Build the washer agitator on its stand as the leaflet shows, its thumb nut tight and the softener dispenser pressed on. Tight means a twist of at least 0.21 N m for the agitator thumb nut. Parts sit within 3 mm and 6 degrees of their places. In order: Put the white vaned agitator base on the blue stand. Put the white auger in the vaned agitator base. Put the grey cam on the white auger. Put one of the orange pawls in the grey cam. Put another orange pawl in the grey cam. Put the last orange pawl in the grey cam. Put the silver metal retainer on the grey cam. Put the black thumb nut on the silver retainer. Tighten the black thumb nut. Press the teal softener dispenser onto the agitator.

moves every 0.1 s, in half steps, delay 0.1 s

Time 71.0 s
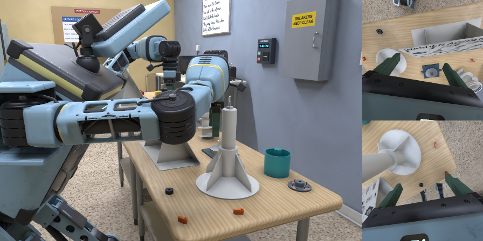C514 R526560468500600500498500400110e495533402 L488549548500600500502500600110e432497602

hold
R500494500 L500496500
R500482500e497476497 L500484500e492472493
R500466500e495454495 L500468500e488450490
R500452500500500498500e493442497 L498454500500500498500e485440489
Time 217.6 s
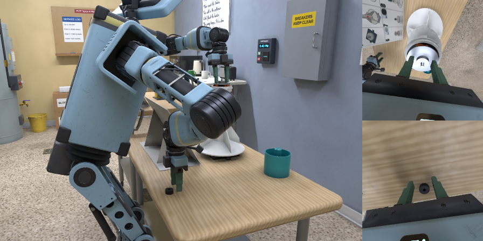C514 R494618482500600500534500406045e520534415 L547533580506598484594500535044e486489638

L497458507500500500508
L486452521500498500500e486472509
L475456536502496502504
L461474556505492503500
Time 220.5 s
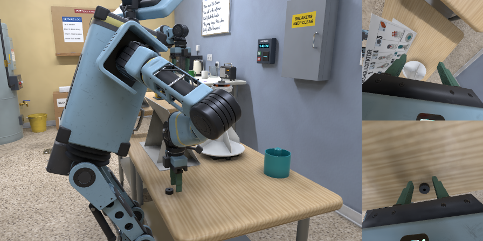C514 R494618482500600500534500406048e520535415 L499525644500600500578500562080e430492670

R483508496500506500500
R481508496500508500500
R483508496500508500500
R487508495500506500500
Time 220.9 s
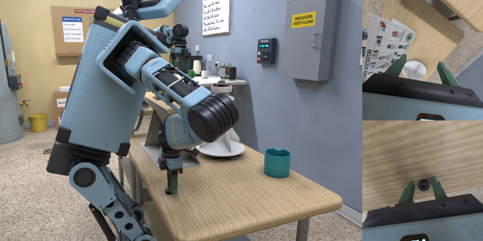C514 R490620481500600500528500404042e518536415 L499525644500600500578500562080e430492670

R491506496500504500500
R491504498500504500503
R494502499
R496502499500502500495
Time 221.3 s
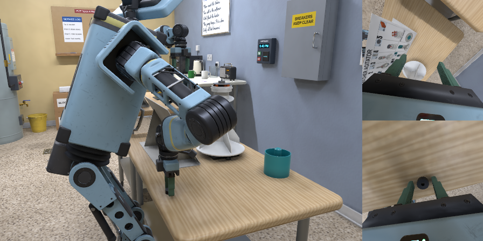C514 R488621480500600500525500403045e517538414 L499525644500600500578500562080e430492670

hold
R500500500
hold
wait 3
R500500500500500500495
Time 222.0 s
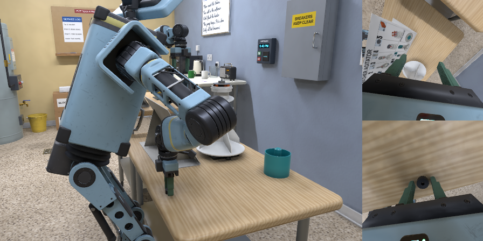C514 R488621480500600500525500403041e517538414 L499525644500600500578500562080e430492670

hold
hold
hold
R502500500500500500495
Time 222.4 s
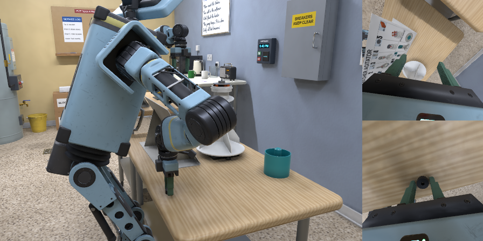C514 R488621480500600500525500403036e517538414 L499525644500600500578500562080e430492670

hold
R500500500500500500495
hold
hold
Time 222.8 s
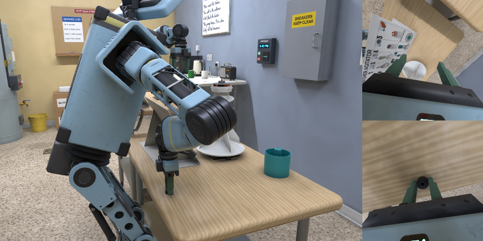C514 R488621480500600500525500403029e517538414 L499525644500600500578500562080e430492670

hold
R500500500500500500495
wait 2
R507496503
R513490505500498500500
R525484509
R536478515500496500500
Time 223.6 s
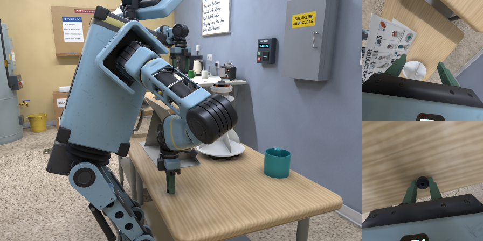C514 R490619481500600500525500403029e518537414 L499525644500600500578500562080e430492670

R549470518500492500500
R560462520500490500500
R564452519500486500500
R570444519500482500500
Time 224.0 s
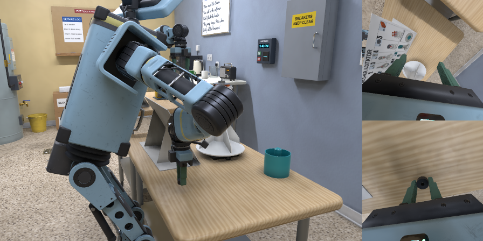C514 R501612485500600500531500405029e521532415 L499525644500600500578500562080e430492670

R572440519500480500500
R572438521500478500500e522454507
R569436524500478500500
R563432527500480500500
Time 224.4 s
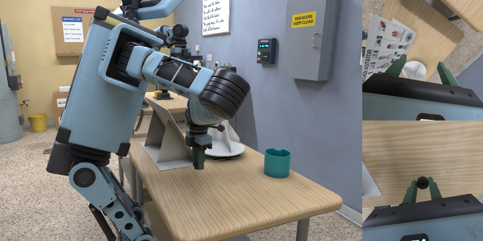C514 R516599489500600500546500411029e525523415 L499525644500600500578500562080e430492670

R556428533500482500500
R547428539500482500500
R540428542498482500500
R535424546500484500500
